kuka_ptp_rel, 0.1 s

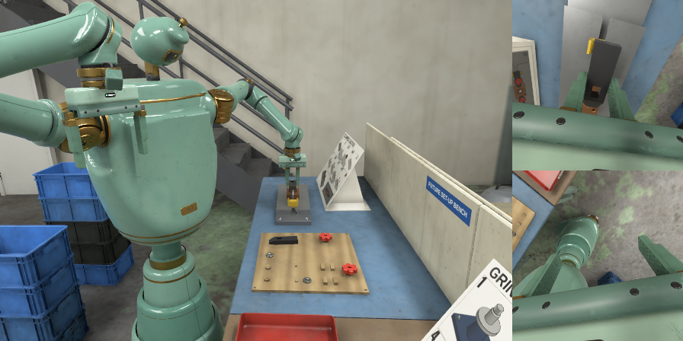R joints 141 65 -106 122 -105 129 -168, 328 -291 450, 0 0 -100, 0 -100 0, 110. L joints 73 120 -109 120 97 -62 -38, 145 550 122, 0 0 -100, -82 -57 0, 30. Torso joints 401. Base. Camera 925 -584 588, -63 72 -28, 76 64 -4

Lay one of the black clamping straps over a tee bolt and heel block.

R: PTP_REL {A1 0.04, A2 0.08, A3 0.00, A4 0.07, A5 -0.01, A6 0.03, A7 -0.01}
L: PTP_REL {A1 0.08, A2 -0.10, A3 -0.44, A4 -0.26, A5 -0.19, A6 0.59, A7 -0.22}
L: GRIP(19.5)
